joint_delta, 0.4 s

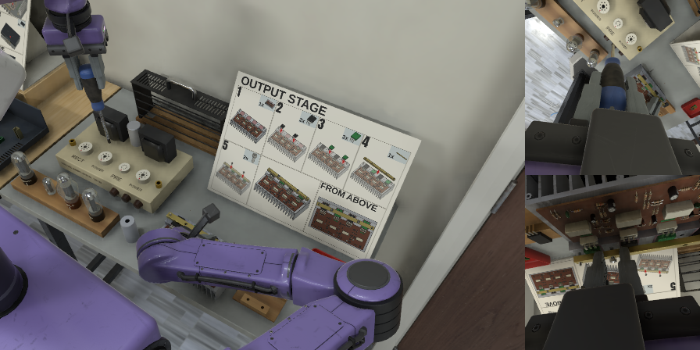R joints 83 24 72 130 -111 -114 -31, 402 -16 877, 68 2 -74, -3 100 0, 18. L joints 157 58 45 109 -16 -118 120, 426 287 1142, 0 -1 -100, 65 -76 0, 29. Torso joints 735. Base. Camera 10 -355 1709, 55 33 -76, 56 -83 4

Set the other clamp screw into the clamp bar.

R520499524506555482514505 L501500500500500499500471 B500500500
